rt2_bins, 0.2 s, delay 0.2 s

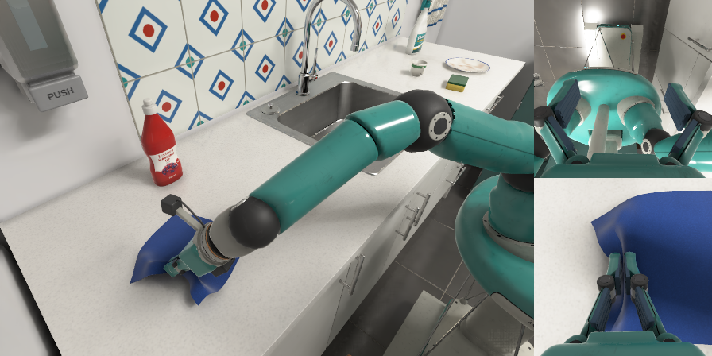R 653 -597 30, 32 -61 -73, -92 -37 -10, 3. L 366 -71 251, 0 0 -100, 0 -100 0, 96. Camera 771 -242 519, -55 -53 -64, -69 72 -1

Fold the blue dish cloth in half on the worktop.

0 116 123 136 135 106 129 241 128 128 128 128 128 128 0
